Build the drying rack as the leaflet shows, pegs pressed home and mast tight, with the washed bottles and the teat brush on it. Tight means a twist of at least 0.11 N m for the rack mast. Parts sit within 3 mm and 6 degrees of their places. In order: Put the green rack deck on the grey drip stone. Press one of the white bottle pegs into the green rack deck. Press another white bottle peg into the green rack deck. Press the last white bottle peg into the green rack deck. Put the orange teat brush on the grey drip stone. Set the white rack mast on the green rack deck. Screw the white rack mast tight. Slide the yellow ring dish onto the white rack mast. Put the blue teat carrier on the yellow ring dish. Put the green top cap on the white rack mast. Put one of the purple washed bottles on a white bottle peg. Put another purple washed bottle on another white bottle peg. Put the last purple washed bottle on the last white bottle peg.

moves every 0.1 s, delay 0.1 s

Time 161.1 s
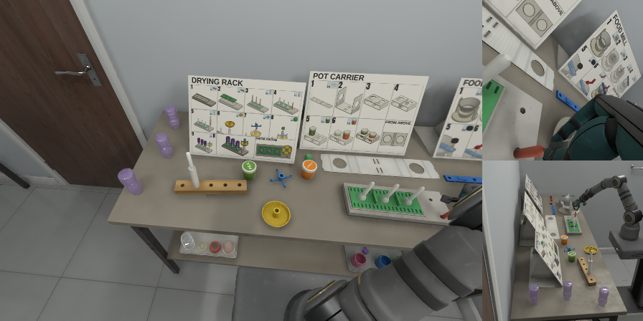C550 R657644328521598494557493582002t513527604i514546606m505538554e576559277 E505550

hold
Rt500505499i501495498
Rt500501500i500499500
Rt500499500i500501500
Rt500499500i500501500
Rt501498500i500502500
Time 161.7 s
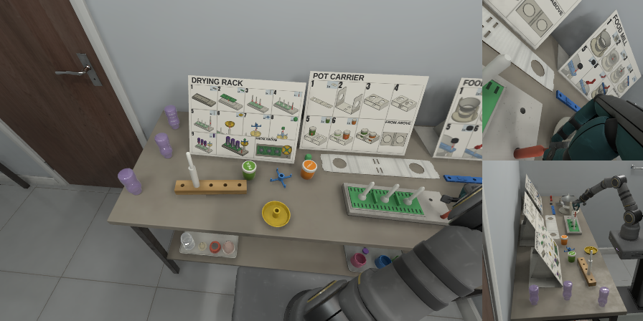C550 R657644328521598494557493582005t513525605i513547606m505538554e576559277 E505550

Rt501497500i500503500
Rt500493499i499509499m500500502
Rt499489500i499514499m500499503
Rt499488500i499515500
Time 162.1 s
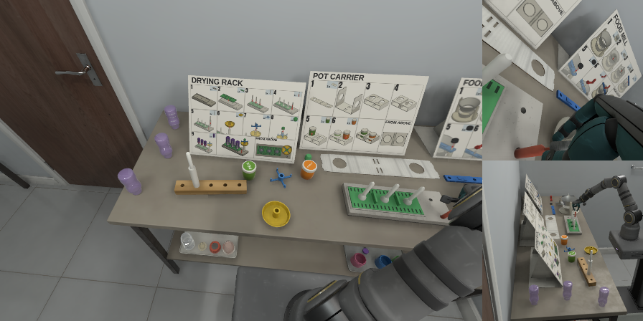C550 R656644328521598494557493582012t513521604i513552605m505538555e576559277 E505550

Rt500493500m500498504
Rt500498500i500505500m500500505
hold
hold
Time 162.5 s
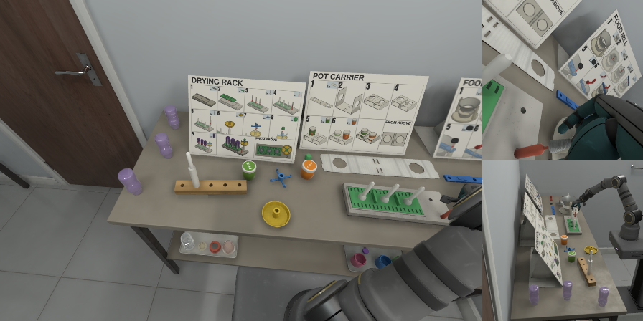C550 R656644328521598494557493582026t513512604i512565605m505536561e576559277 E505550

Rm500500501
hold
hold
hold
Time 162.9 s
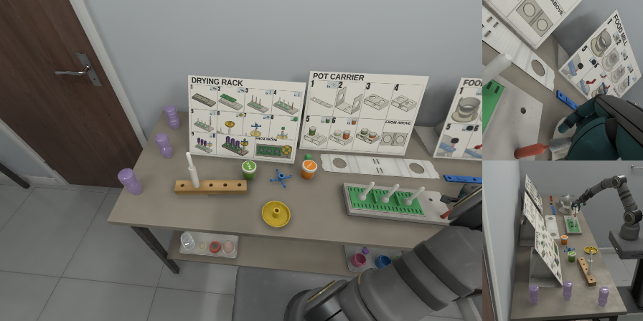C550 R656644328521598494557493582026t513513605i513565605m505537562e576559277 E505550

hold
R500495500
R500488500
R500479500
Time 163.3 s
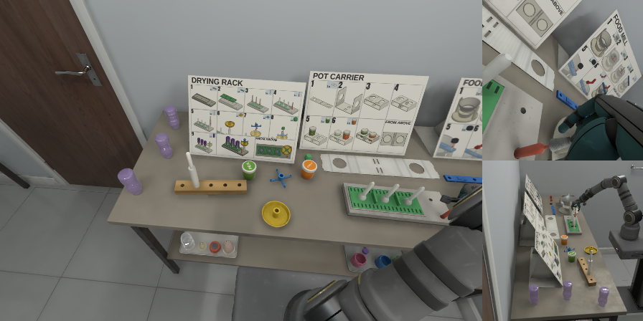C550 R656643328521598494557493582026t513513605i513565605m505537562e575558277 E505550

R499472501
R491467507500500501500
R483464513501500502500
R471470522501499504500
